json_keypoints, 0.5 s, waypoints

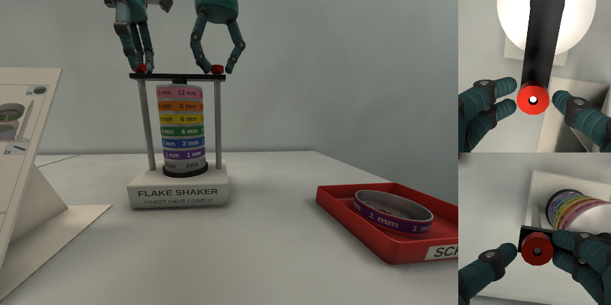R 564 -107 303, 0 0 -100, -1 100 0, 32, tips 0 -25 145, 12 24 147, -12 24 147. L 598 60 301, 1 -3 -100, -99 12 -1, 33, tips 0 25 145, 12 -24 147, -12 -25 147. Base. Head -16 14. Camera 190 -26 199, 93 -27 -25, -28 -96 0
{"right": {"points": [564.8, -107.4, 422.5, 564.7, -133.1, 302.4, 564.2, -80.9, 302.6], "thumb": [0.0, -25.1, 145.3], "index": [11.5, 24.2, 146.5], "middle": [-11.5, 24.3, 146.8]}, "left": {"points": [597.0, 63.3, 421.1, 572.1, 63.1, 300.8, 624.6, 57.0, 301.5], "thumb": [0.0, 25.3, 145.3], "index": [11.5, -24.4, 146.6], "middle": [-11.5, -24.8, 146.9]}, "base": [0.0, 0.0, 0.000], "head": [-0.279, 0.251]}

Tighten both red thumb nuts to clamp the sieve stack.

{"right": {"points": [566.7, -106.0, 422.6, 589.2, -118.6, 302.5, 543.7, -92.9, 302.6], "thumb": [0.0, -24.8, 145.2], "index": [11.5, 24.3, 146.5], "middle": [-11.5, 24.4, 146.7]}, "left": {"points": [598.1, 61.5, 421.1, 584.0, 37.1, 301.4, 615.6, 79.8, 300.8], "thumb": [0.0, 25.5, 145.3], "index": [11.5, -24.6, 146.6], "middle": [-11.5, -24.9, 146.9]}, "base": [0.3, -0.3, 0.000], "head": [-0.277, 0.251]}
